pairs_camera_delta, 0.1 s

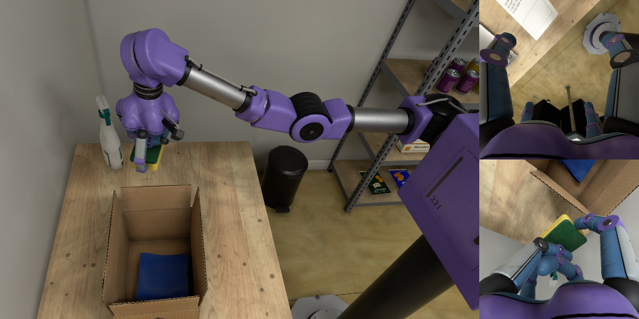R -228 -24 843, -20 66 72, -98 -16 -12, 0, tips 0 22 147, 53 0 179, 0 -25 100, -53 0 179. L 264 486 480, -13 67 73, -21 -74 64, 195, tips 0 110 179, 110 0 179, 0 -110 179, -110 0 179. Camera 940, 13 -67 -73

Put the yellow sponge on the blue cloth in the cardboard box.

R: position x=+13 y=+10 z=-48 rotation rx=-0.6 ry=+2.5 rz=+3.8 grip=+1 thumb thumb_x=+0 thumb_y=+6 thumb_z=-7 index index_x=-3 index_y=+0 index_z=+0 middle middle_x=+0 middle_y=+0 middle_z=+8 ring ring_x=+3 ring_y=+0 ring_z=-1 | L: position x=+0 y=+0 z=+0 rotation rx=+0.0 ry=+0.0 rz=+0.1
